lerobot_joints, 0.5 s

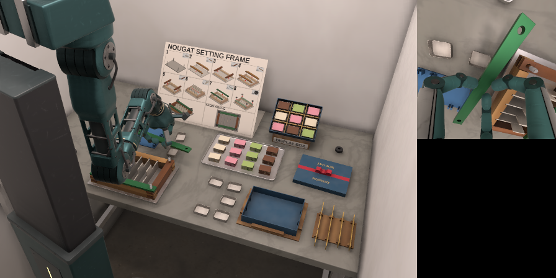R joints -21 -5 114 -11 -71 -164, 396 101 60, 0 0 -100, -100 -9 0, 25, tips 0 -25 137, 16 9 135, -16 9 135. Torso joints 796. Base. Camera -445 -698 1012, 63 45 -63, 57 -82 0
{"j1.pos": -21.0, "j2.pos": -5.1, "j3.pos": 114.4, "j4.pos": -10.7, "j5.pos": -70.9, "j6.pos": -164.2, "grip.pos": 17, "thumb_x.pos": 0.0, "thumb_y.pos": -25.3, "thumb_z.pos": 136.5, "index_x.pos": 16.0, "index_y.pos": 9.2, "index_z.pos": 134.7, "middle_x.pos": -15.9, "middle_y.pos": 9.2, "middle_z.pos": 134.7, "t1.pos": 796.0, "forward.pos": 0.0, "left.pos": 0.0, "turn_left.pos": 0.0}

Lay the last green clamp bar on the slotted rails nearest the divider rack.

{"j1.pos": -22.9, "j2.pos": -6.3, "j3.pos": 120.9, "j4.pos": -10.2, "j5.pos": -76.9, "j6.pos": -165.3, "grip.pos": 7, "thumb_x.pos": 0.0, "thumb_y.pos": -18.0, "thumb_z.pos": 133.0, "index_x.pos": 11.5, "index_y.pos": 6.5, "index_z.pos": 131.8, "middle_x.pos": -11.4, "middle_y.pos": 6.5, "middle_z.pos": 131.7, "t1.pos": 796.0, "forward.pos": -0.2, "left.pos": 0.0, "turn_left.pos": 0.0}
